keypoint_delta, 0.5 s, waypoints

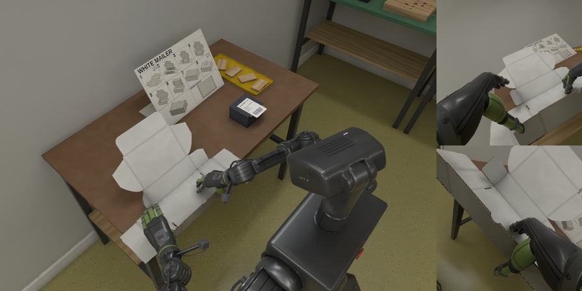R -26 1109 701, -3 100 1, -91 -3 41, 96, tips 16 -8 123, 21 106 124, 4 107 125, -13 107 122, -28 104 102. L -181 1001 531, -12 75 64, 51 60 -61, 96, tips 15 12 123, 21 -104 125, 4 -106 126, -13 -107 122, -28 -104 103. Base. Camera 1984, 0 76 65, 100 0 0

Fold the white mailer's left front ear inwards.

R496512503513493494512506493t500500500i500500500m502500502r500500500l501500500 L465532540504502490514507501t502501500i500498499m500500500r500500500l500499500 B500500500
